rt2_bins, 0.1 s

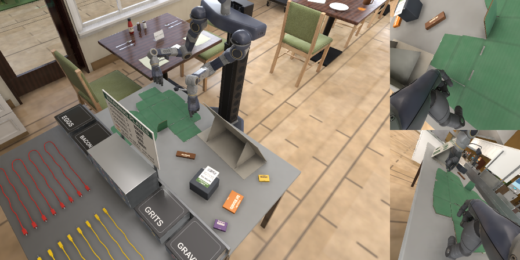R 448 -191 815, 8 25 -97, 33 91 26, 32, tips 15 14 108, 16 79 109, 6 43 74, -10 40 66, -22 39 60. L 442 175 820, -19 -33 -92, -46 -80 38, 32, tips 16 -15 108, 15 -80 109, 6 -44 74, -10 -40 66, -21 -39 60. Base. Camera 1173 1198 2035, -40 -53 -75, -80 60 0

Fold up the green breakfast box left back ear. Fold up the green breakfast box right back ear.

0 131 126 129 128 128 128 171 128 128 128 128 128 128 128 128 128 128 128 128 128 128 128 149 128 129 130 128 128 170 128 128 128 128 128 128 128 128 128 128 128 128 128 128 128 128 128 128
